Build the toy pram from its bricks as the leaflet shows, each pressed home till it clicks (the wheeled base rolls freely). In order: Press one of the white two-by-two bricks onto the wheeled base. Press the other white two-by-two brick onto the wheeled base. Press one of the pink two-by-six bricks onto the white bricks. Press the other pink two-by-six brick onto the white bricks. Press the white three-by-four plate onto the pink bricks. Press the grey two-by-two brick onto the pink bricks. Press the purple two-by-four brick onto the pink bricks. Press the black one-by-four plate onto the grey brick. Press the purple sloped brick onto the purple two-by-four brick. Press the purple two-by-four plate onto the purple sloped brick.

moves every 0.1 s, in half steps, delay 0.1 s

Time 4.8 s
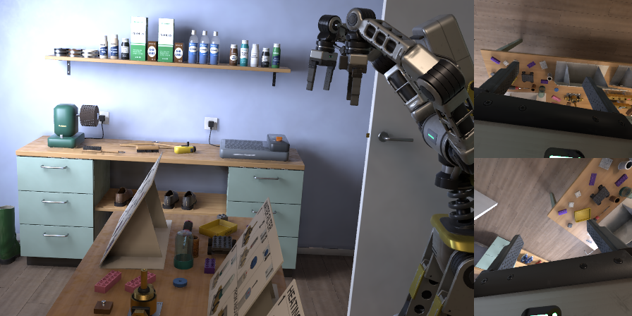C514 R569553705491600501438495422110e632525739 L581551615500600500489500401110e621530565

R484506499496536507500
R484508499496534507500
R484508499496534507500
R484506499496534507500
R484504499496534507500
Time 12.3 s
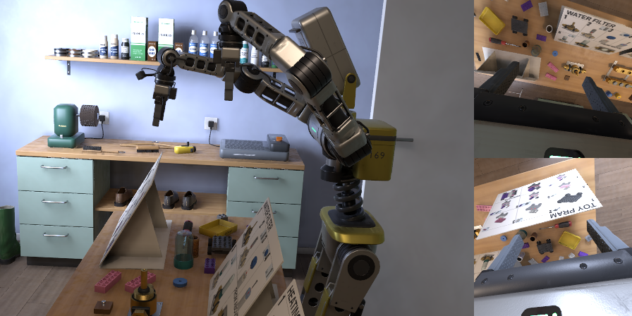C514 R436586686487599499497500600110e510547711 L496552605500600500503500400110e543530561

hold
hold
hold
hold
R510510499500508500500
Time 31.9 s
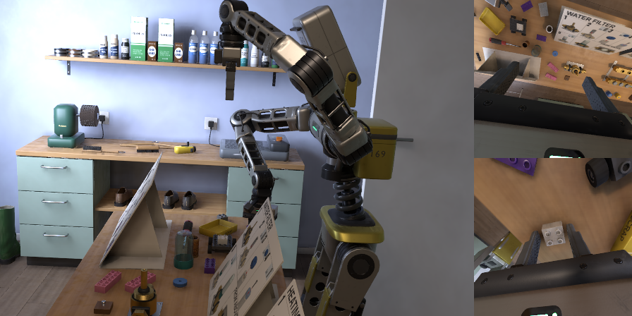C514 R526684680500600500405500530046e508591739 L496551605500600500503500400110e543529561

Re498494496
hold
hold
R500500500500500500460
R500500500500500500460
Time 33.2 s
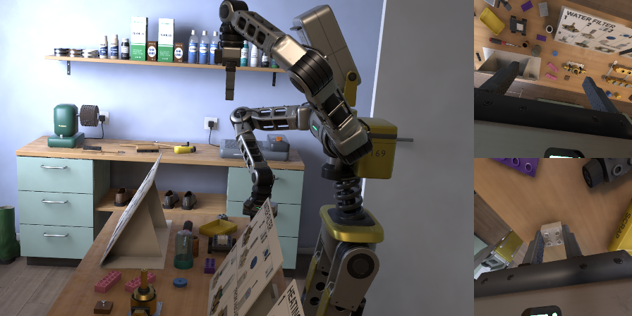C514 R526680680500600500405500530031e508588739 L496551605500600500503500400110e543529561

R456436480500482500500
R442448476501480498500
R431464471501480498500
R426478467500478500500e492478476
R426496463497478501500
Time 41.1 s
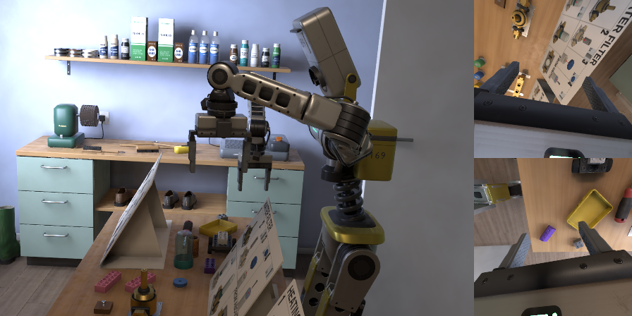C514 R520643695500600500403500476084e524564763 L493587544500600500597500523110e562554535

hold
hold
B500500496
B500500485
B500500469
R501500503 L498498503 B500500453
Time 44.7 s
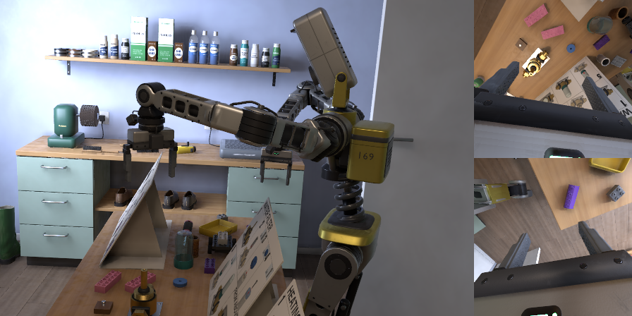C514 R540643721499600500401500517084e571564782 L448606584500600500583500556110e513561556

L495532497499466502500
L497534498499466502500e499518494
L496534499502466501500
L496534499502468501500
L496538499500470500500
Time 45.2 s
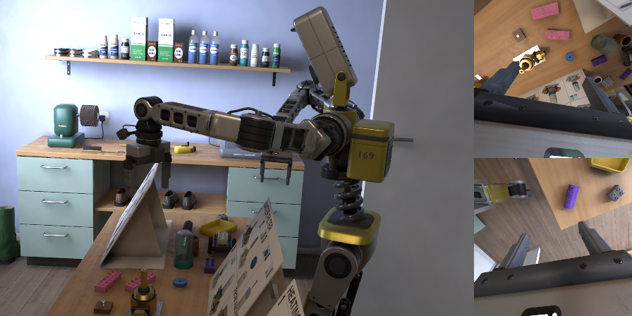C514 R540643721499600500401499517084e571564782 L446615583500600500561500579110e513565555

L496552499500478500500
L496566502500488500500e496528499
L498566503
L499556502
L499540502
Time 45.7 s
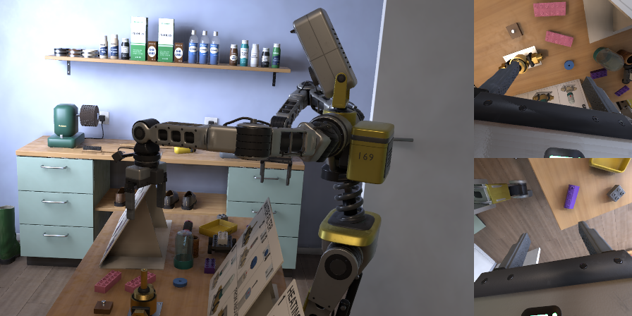C514 R540643721500600500401500517084e571564782 L445630583500600500550500587110e512570555

L500530500
L499516502
hold
hold
hold
L498512503
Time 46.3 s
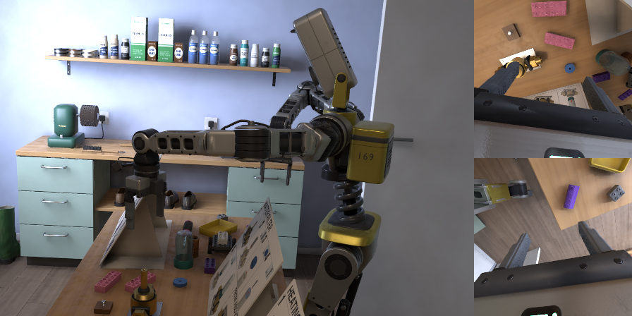C514 R540643721499600500401500517084e571564782 L445635583500600500550500587110e511571555

L494528508
L491548513
L489560517
L488564518500498500500
L488564518
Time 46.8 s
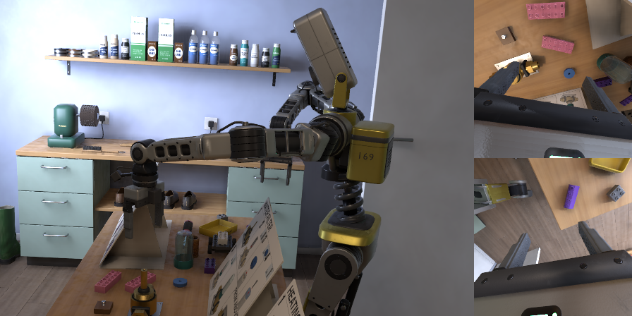C514 R540643721500600500401500517084e571564782 L444644586500600500550500587110e508573558

L489564517
L493566514
L494566513
L495566511
L496560507
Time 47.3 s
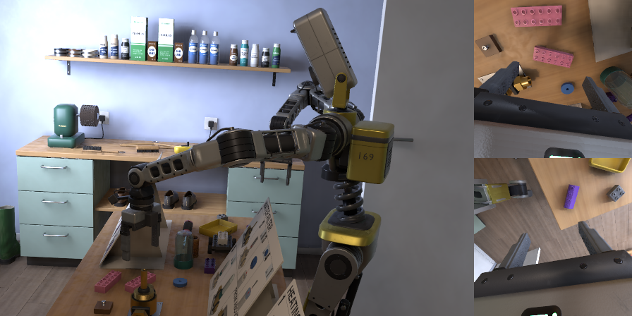C514 R540643721499600500401500517084e571564782 L441662590500600500549500587110e502578564

L496550502
L497536501
L500524500
hold
L500502500
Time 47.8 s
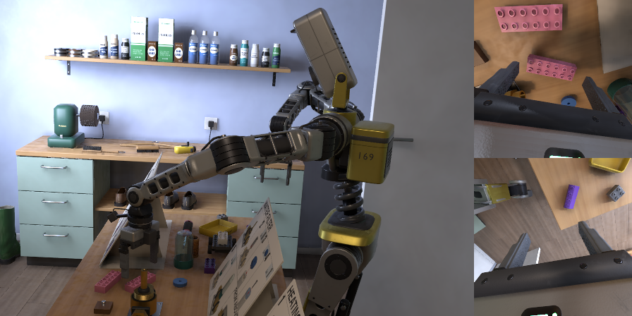C514 R540643721499600500401500517084e571564782 L441674591500600500549500587110e499583568

hold
hold
L499518497
L496536495
L496542495
L498538499
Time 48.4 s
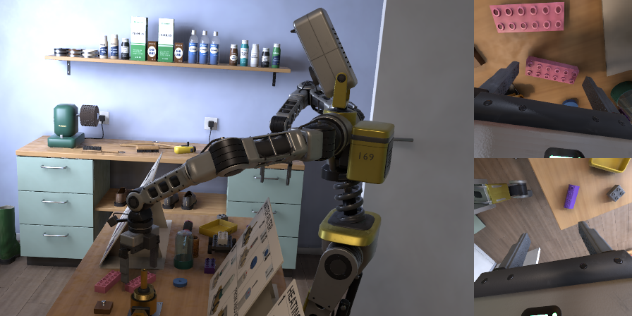C514 R540643721499600500401500517084e571564782 L440678591500600500549500587110e498585570

L500528500
L500518500
hold
L500502500
hold
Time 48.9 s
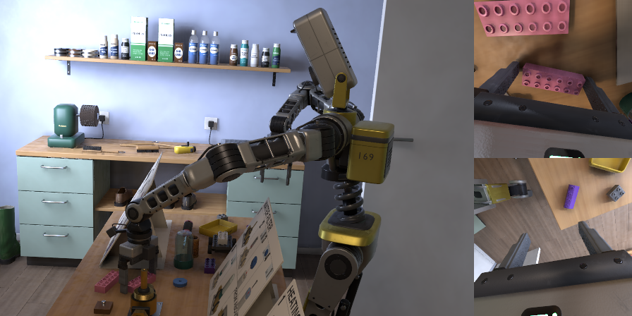C514 R540643721500600500401500517084e571564782 L440684590500600500549500587110e497588572

hold
L500500500500500500460
L500500500500500500460
L500500500500500500460
L500500500500500500490
L500500500500500500490
L500500500500500500490
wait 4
L503482499
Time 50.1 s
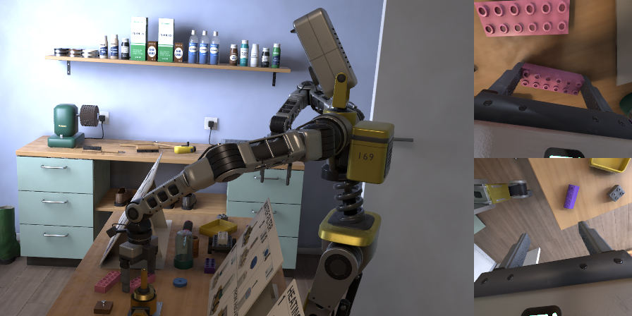C514 R540643721500600500401500517084e571564782 L440684590500600500549500587095e497588572

L503460499
L504440498
L509430497
L517424499
L528424502
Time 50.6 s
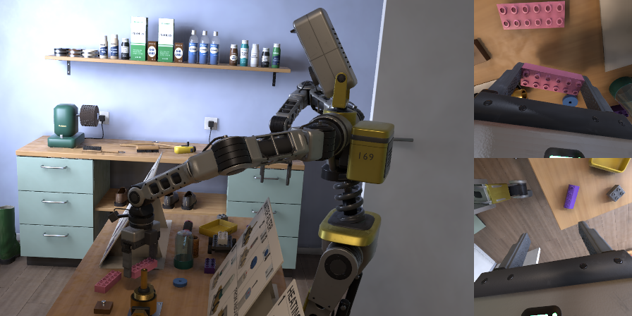C514 R540643721500600500401500517084e571564782 L442671590499600500549500587095e500582567

L536428504
L540432505501496498500
L544434510501492498500
L549436516499488497500
L551440522498486499500
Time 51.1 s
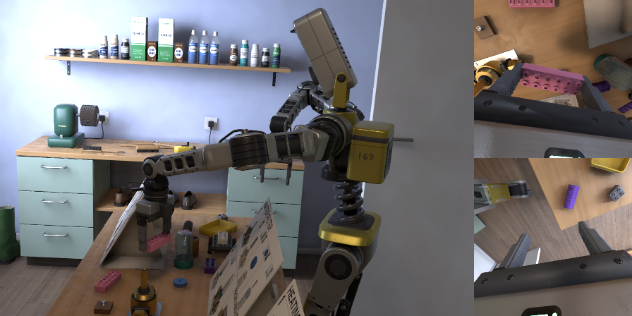C514 R540643721500600500401500517084e571564782 L452652592499600500546500589095e510577556

L552444527500484500500
L554454534501484498500
L557462540501486498500
L556468549499486497500
L553472554500484500500e498488503
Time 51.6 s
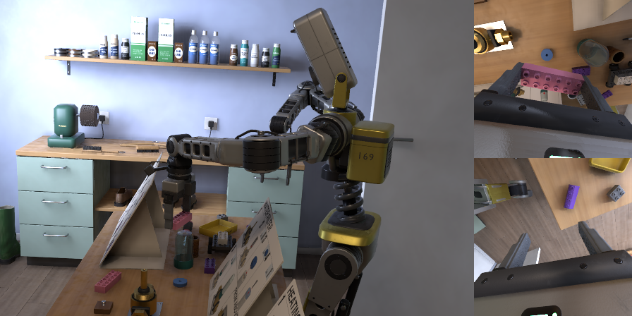C514 R540643721500600500401500517084e571564782 L466639600499600500533500594095e517576550

L553480562500486500500
L553486564501486498500
L551490568501486498500
L544490570501484498500
L541496573501484498500
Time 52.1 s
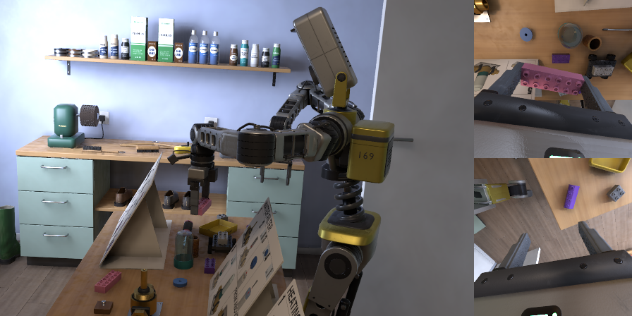C514 R540643721500600500401500517084e571564782 L480634617499600500520500598095e514573553

L536504572500486500500e457474543
L536510572500486500500
L533514573500486500500
L533522573501486498500
L530530570503486499500
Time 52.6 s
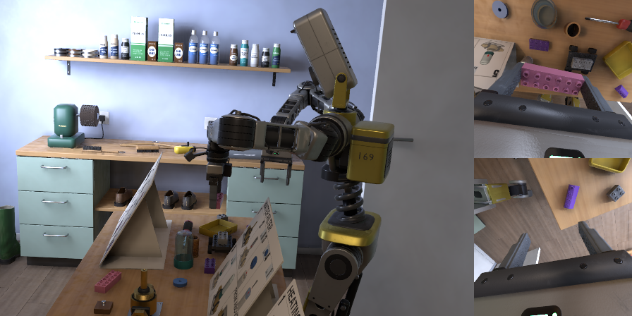C514 R540643721499600500401499517084e571564782 L490637637500600499507501600095e502568565

L528536569502486501500
L526542565500488500500e459502576
L523548559
L519552551
L515562539
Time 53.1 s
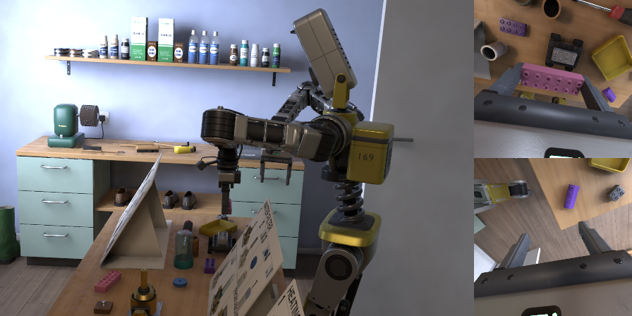C514 R540643721499600500401500517084e571564782 L497648654500600499497501600095e491568585

L512570529
L508568517
L504558508
L501544503
L497530501e497510508
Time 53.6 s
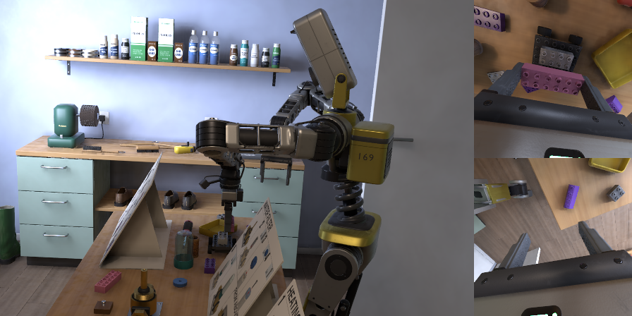C514 R540643721499600500401500517084e571564782 L499664659500600500497500600095e486577595

L498514499
hold
hold
hold
L497504501
L496510502
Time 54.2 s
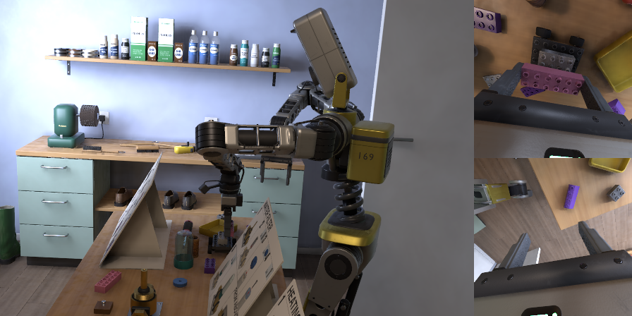C514 R540643721500600500401500517084e571564782 L499667659500600500497500600095e486579597

L495512504
L495512504502500501500
hold
hold
hold
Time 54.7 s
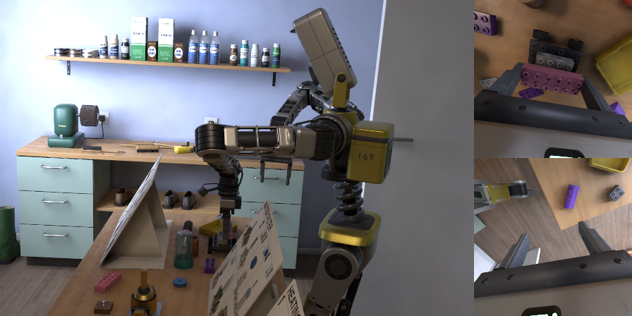C514 R540643721500600500401500517084e571564782 L498670660500600500497500600095e486580597

L502502501
L504504501
L503506499
L502508501
L500508500
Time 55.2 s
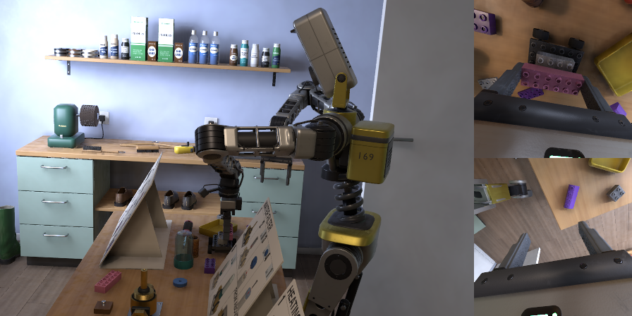C514 R540643721500600500401500517084e571564782 L498671660500600500497500600095e486581598

L502510501
L500512500
L501514498
L501514498
L500516500
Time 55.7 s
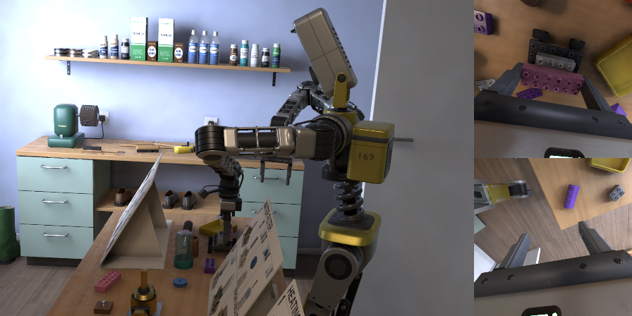C514 R540643721499600500401499517084e571564782 L498672661499600501497499600095e486582598

L499518497
L501520496
L501522496
hold
hold
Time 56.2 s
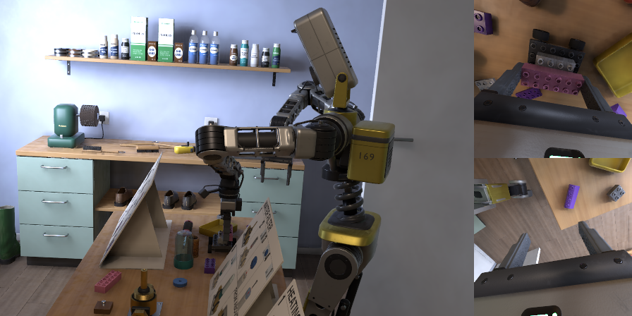C514 R540643721499600500401499517084e571564782 L498672661499600500497500600095e486582599

hold
L501518496
L501512496
L501508496
L502504497501500498515
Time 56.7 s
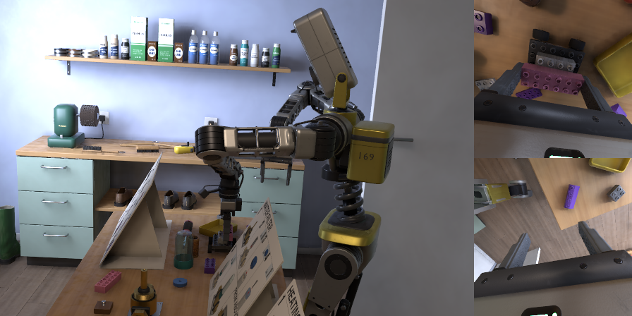C514 R540643721499600500401500517084e571564782 L498672661499600500497500600095e486582599

L501502498
hold
hold
hold
hold
L499482497
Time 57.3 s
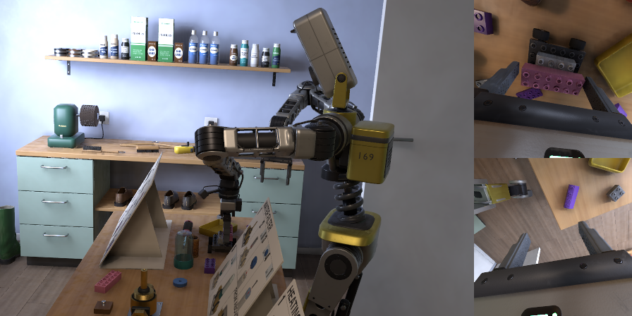C514 R540643721499600500401500517084e571564782 L498672661500600501497499600110e486582598

L501460496
L501438491e505460482
L500426486
L496422478
L491424470
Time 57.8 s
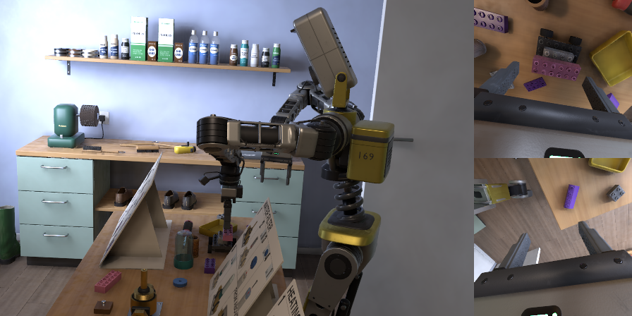C514 R540643721500600500401500517084e571564782 L498658658500600501497499600110e487575594

L486430460
L483438450
L478448442499502502500
L473456436499506504500
L469468434498506506500e544494431
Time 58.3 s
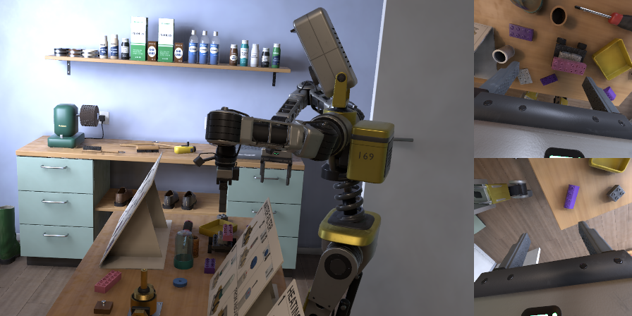C514 R540643721500600500401500517084e571564782 L494641646498600501498499600110e494567577

L469476431498506506500
L468482428499506504500
L467486427501506506500
L461492428500506507500
L456496432498506506500
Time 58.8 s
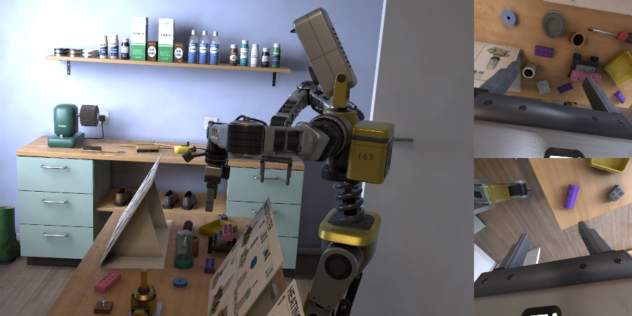C514 R540643721499600500401500517084e571564782 L485635627493600502504498600110e508570559

L453500433498506506500
L451502433501506506500
L448506434501506506500
L447508436498506506500
L443512438498508506500
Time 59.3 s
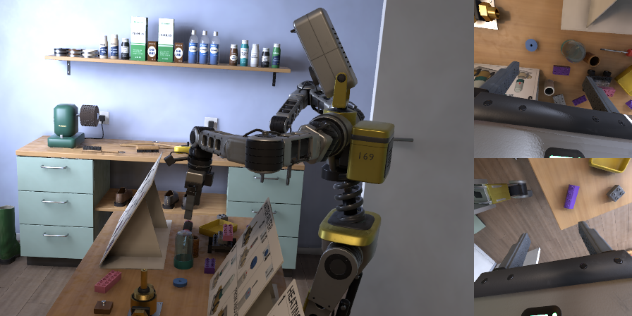C514 R540643721499600500401500517084e571564782 L472636609489599503510498599110e519576549

L439514440500508507500
L438518445500506507500
L441520448500506507500
L438522456501506506500
L435524461501506506500e479488513
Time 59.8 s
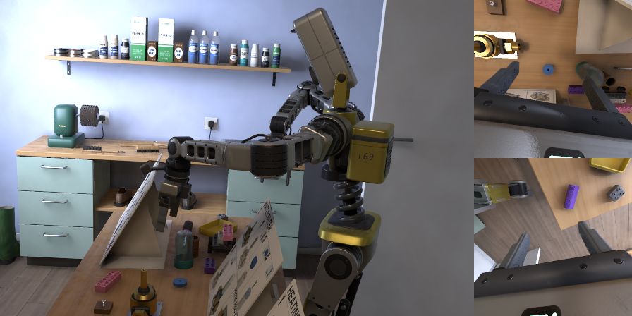C514 R540643721499600500401500517084e571564782 L456640594483599504517499599110e522578547

L433530467500506507500
L431536473500506507500
L430544482500506507500
L428548488500506507500
L431552495e446500548
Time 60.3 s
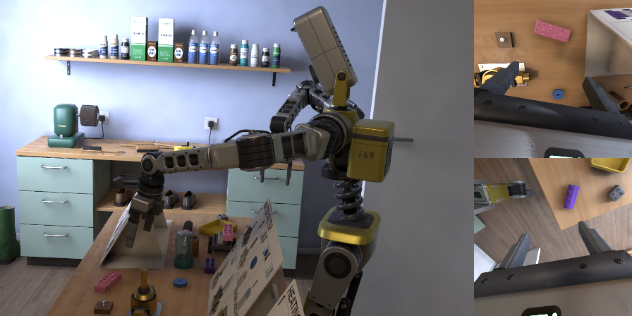C514 R540643721499600500401499517084e571564782 L438650587478597505523500597110e514576553

L435554500501502503500
L443560503501502503500
L453566505
L465562506
L475554505
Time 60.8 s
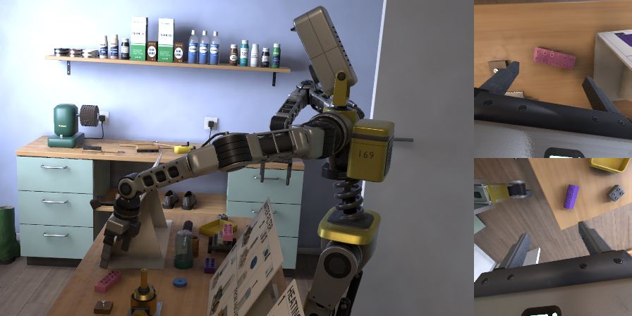C514 R540643721499600500401499517084e571564782 L423665587477597506525500597110e500580566

L486540503
L493526503
L497514501
hold
hold
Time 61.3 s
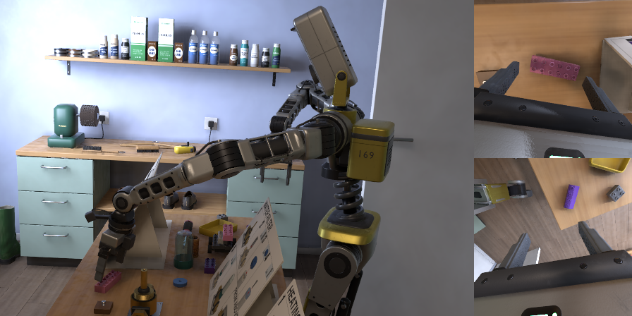C514 R540643721499600500401500517084e571564782 L420673587477597506524500597110e496587573

hold
L499518504
L498536511
L498544511
L497538505
L499528502
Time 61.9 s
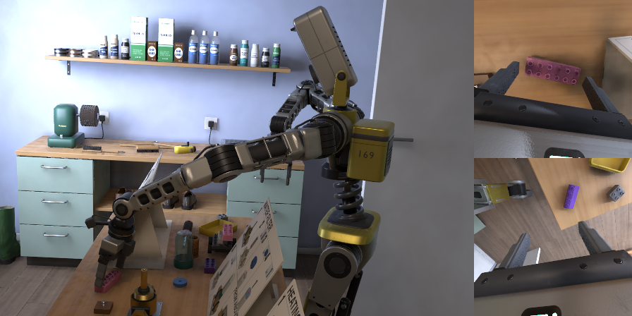C514 R540643721500600500401500517084e571564782 L420679588477597506525500597110e495591576

L500518500
L500508500497500501500
hold
hold
hold
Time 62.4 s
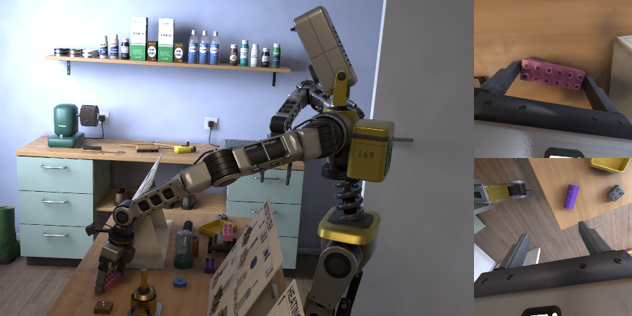C514 R540643721499600500401500517084e571564782 L420684589477597505525501597110e494593579

L500500500500500500460
L500500500500500500460
L500500500500500500460
L500500500500500500490
L500500500500500500490
L500500500500500500490
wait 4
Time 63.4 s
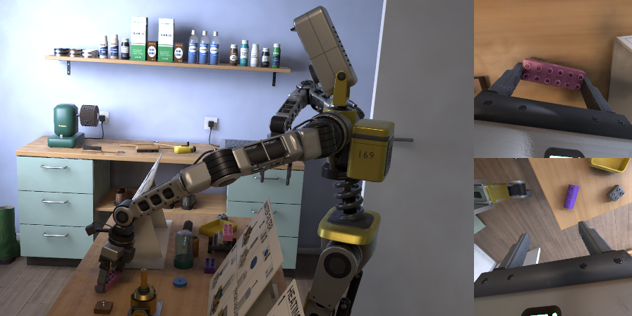C514 R540643721500600500401500517084e571564782 L419684589477597505525501597095e494593579

L500482500
L503462499
L514442497
L528432497
L538430497
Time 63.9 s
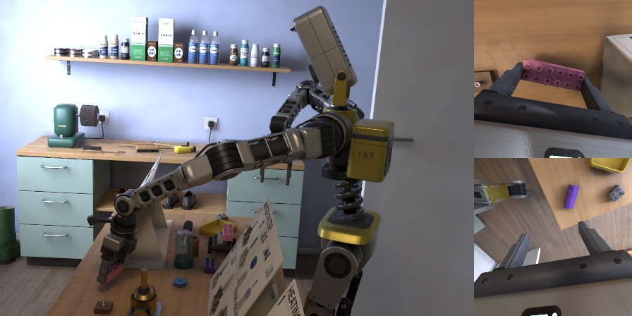C514 R540643721500600500401500517084e571564782 L421675588476597505525501597095e496588574

L544434498
L549440502501500498500
L554442505
L558444507501498498500
L558448510501494498500
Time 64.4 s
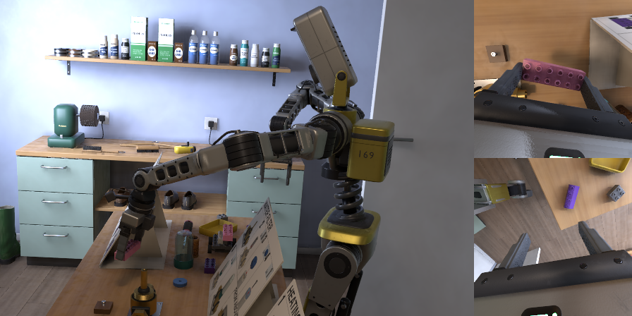C514 R540643721500600500401500517084e571564782 L434658589476597505524501597095e507578559

L561454517500492500500
L565458522500494500500
L565460524501494498500
L565462529501492498500
L562466537501492498500
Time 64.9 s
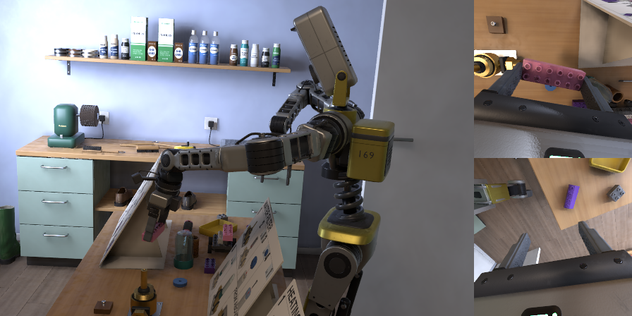C514 R540643721500600500401500517084e571564782 L451646594476597504518500598095e519577549

L561468543498494499500
L558472550498494499500
L556474557501492498500
L554476560501492498500
L551482560501494498500
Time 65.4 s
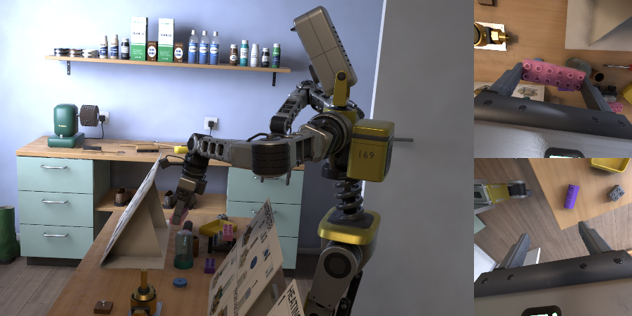C514 R540643721500600500401500517084e571564782 L467638607476597502511500599095e523577547

L547488563500494500500e467478521
L543492565500494500500
L539498567501494498500
L536504569501492498500e445476547
L531506573500492500500
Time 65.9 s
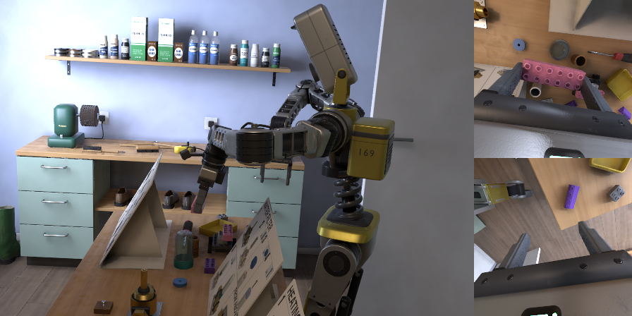C514 R540643721500600500401500517084e570563782 L479635624476597501505500600095e513573553

L526508577500492500500
L524518576501494498500e440482576
L522524572503494499500
L523530570502494501500
L523536570
